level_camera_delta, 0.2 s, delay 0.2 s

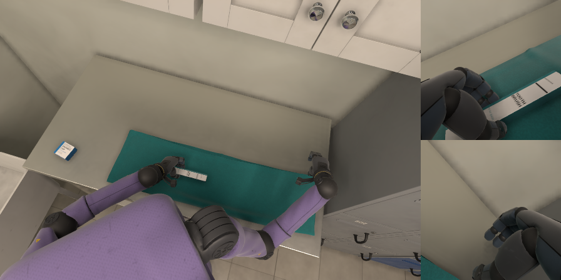R 475 942 329, 17 97 17, 25 -22 94, 40, tips 17 12 106, 26 68 106, 7 68 106. L -62 1006 320, 33 94 -8, -25 0 -97, 25, tips 17 -18 105, 26 -59 106, 7 -59 106. Camera 1034, 6 91 42, 100 -7 0

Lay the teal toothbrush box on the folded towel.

R500500500500500500501t500500500 L500501500500500500526t500516500i500483500m500483500
